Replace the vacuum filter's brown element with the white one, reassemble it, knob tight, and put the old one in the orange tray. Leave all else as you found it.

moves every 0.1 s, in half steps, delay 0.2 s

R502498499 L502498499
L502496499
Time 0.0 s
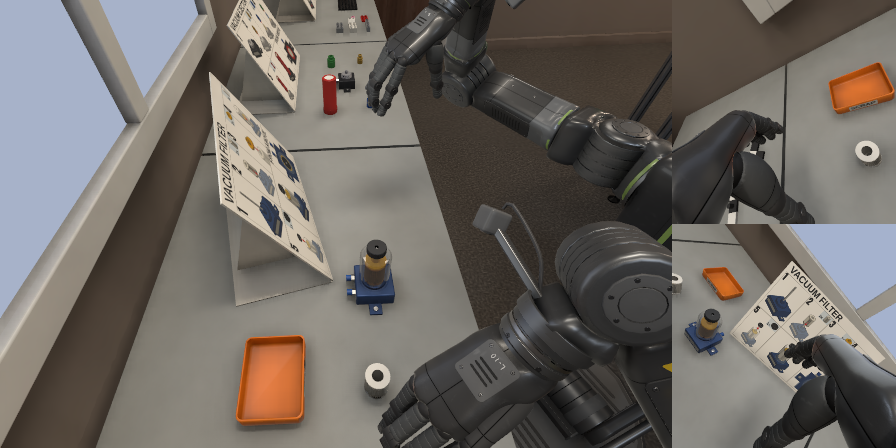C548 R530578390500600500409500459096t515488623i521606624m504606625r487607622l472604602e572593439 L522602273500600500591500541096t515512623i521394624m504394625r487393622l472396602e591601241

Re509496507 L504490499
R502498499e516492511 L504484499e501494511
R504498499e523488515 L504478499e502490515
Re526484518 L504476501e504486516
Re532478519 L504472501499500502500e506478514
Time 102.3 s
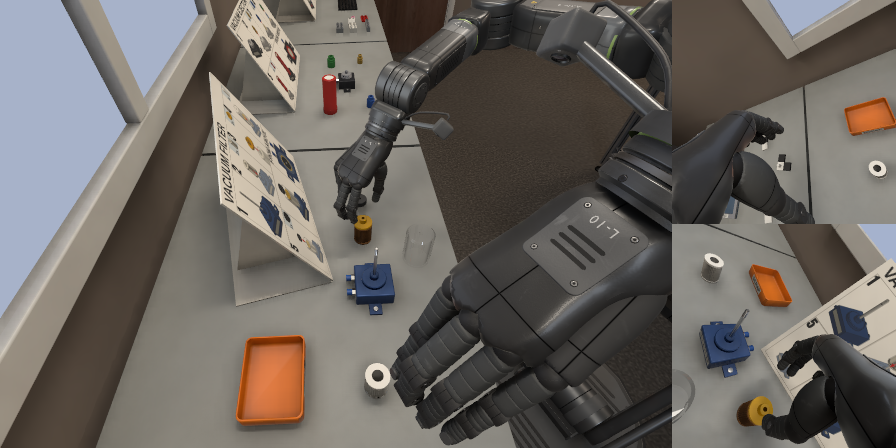C548 R509617364500600499428500431056t515511624i524582625m507582625r490540566l479539559e578564440 L522562273500600500591500541096t515512623i521394624m504394625r487393622l472396602e598565255

R499468435
R499484429
R501492421
R503496416
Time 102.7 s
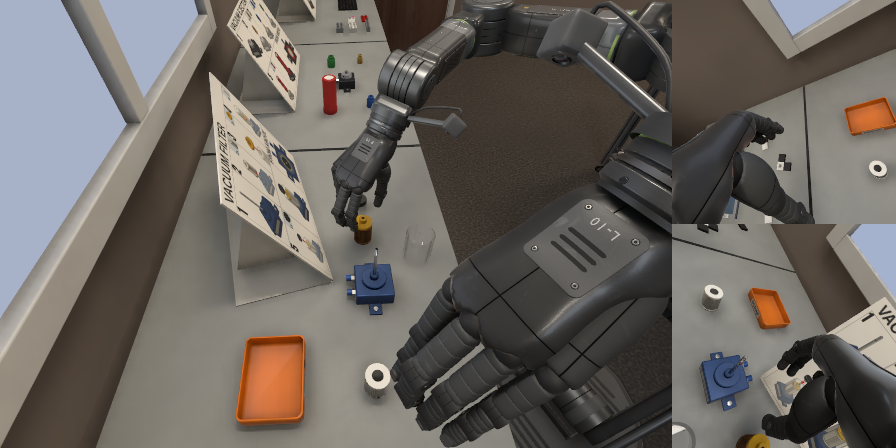C548 R508610348500600500428500431056t515511624i524582625m507582625r490540566l479539559e570565432 L522562273500600500591500541096t515512623i521394624m504394625r487393622l472396602e598565255

R503498414e458504441
R504498410
R506498412
R508502417
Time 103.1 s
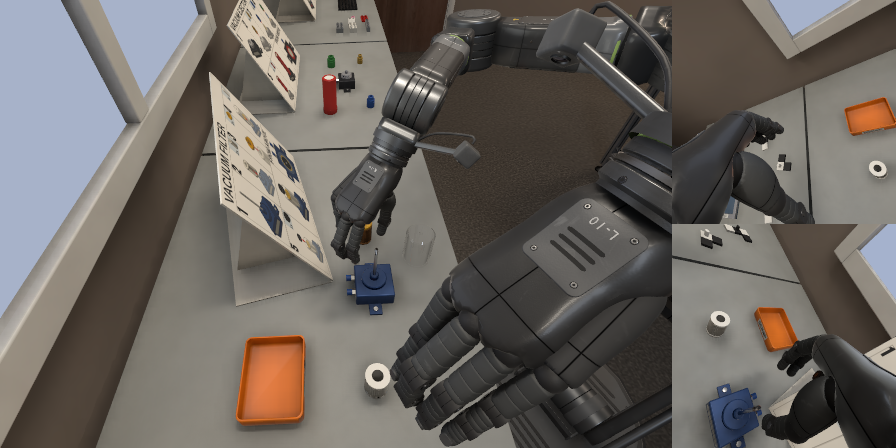C548 R509610330500600500428500431056t515511624i524582625m507582625r490540566l479539559e561567420 L522562273500600500591500541096t515512623i521394624m504394625r487393622l472396602e598565255

R508504425
R508508432
R507512438
R506520440
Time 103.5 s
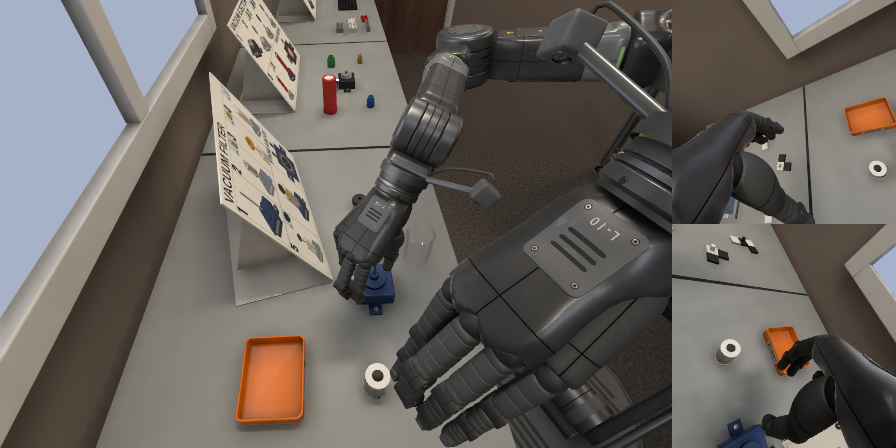C548 R510611316500600500428500431056t515511624i524582625m507582625r490540566l479539559e556569407 L522562273500600500591500541096t515512623i521394624m504394625r487393622l472396602e598565255

R507528438
R508536440
R507540446
R505542452
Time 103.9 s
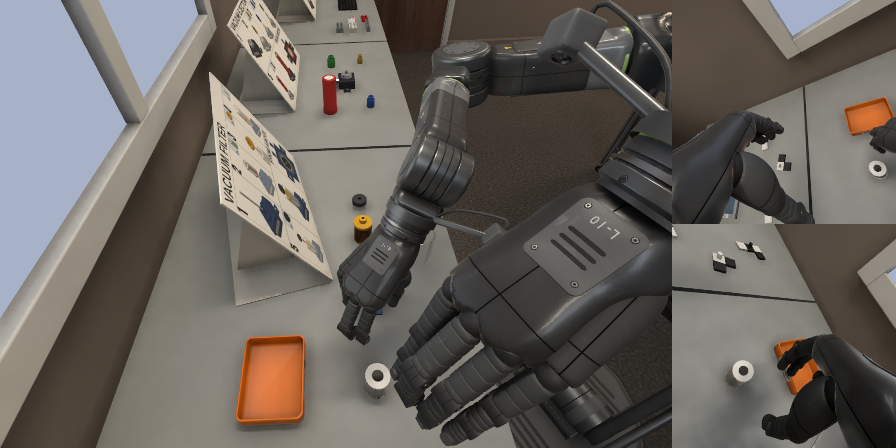C548 R510617303500600500428500431056t515511624i524582625m507582625r490540566l479539559e553573395 L522562273500600500591500541096t515512623i521394624m504394625r487393622l472396602e598565255

R505540460e498514462
R506538471
R505534483t500501500i500499500
R505532491m500499500
